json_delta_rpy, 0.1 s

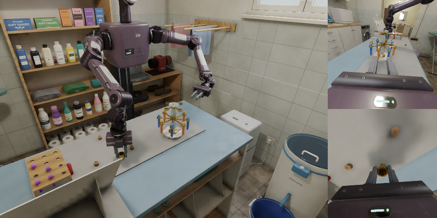R 624 -380 881, 0 0 -100, 51 86 0, 29. L 536 189 976, 25 -95 -17, -97 -25 0, 25. Base. Camera 1290 -660 1521, -68 54 -49, 62 79 1

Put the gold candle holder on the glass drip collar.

{"right": {"position": {"x": 0.4, "y": 4.5, "z": 3.8}, "rotation": {"roll": 0.0, "pitch": 0.2, "yaw": 2.0}, "grip": 0.17}}
